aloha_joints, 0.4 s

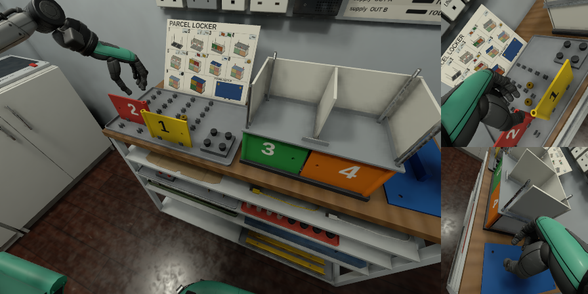R joints 52 89 -35 97 120 -76 -54, 448 -399 201, 0 0 -100, 50 87 0, 16, tips 15 25 125, 15 69 125, 6 43 74, -10 40 66, -21 39 59. L joints 95 76 -78 85 106 -66 -28, 551 407 201, 0 -1 -100, -83 56 0, 25, tips 15 -26 124, 21 -67 126, 4 -67 125, -12 -67 121, -28 -69 109. Torso joints 229. Base. Head 15 40. Camera 143 23 478, 64 20 -74, 26 -96 -4
[1.662, 1.333, -1.365, 1.480, 1.851, -1.146, -0.497, 0.26, 0.015, -0.026, 0.124, 0.021, -0.067, 0.126, 0.004, -0.067, 0.125, -0.012, -0.067, 0.121, -0.028, -0.069, 0.109, 0.904, 1.555, -0.610, 1.698, 2.091, -1.322, -0.936, 0.17, 0.015, 0.025, 0.125, 0.015, 0.069, 0.125, 0.006, 0.043, 0.074, -0.010, 0.040, 0.066, -0.021, 0.039, 0.059, 0.229, 0.000, 0.000, 0.000, 0.269, 0.698]

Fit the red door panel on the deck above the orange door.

[1.666, 1.262, -1.445, 1.218, 1.795, -1.049, -0.452, 0.27, 0.015, -0.026, 0.125, 0.021, -0.067, 0.126, 0.004, -0.067, 0.126, -0.012, -0.067, 0.121, -0.028, -0.069, 0.110, 0.904, 1.556, -0.610, 1.699, 2.092, -1.322, -0.936, 0.17, 0.015, 0.025, 0.125, 0.016, 0.069, 0.125, 0.006, 0.043, 0.075, -0.010, 0.040, 0.066, -0.022, 0.039, 0.059, 0.228, 0.000, 0.000, 0.000, 0.268, 0.698]
